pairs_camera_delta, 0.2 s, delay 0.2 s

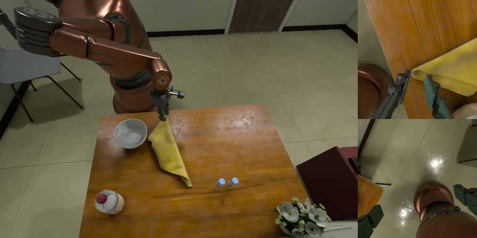R -619 -325 615, -1 54 84, -77 -54 34, 138. L -72 -21 831, -1 54 84, -43 75 -50, 31. Camera 739, 1 -54 -84

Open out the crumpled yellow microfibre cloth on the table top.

R: position x=+0 y=+0 z=+0 rotation rx=-0.1 ry=+0.0 rz=+0.0 | L: position x=+7 y=-15 z=-64 rotation rx=-0.2 ry=+2.7 rz=+3.9 grip=+20
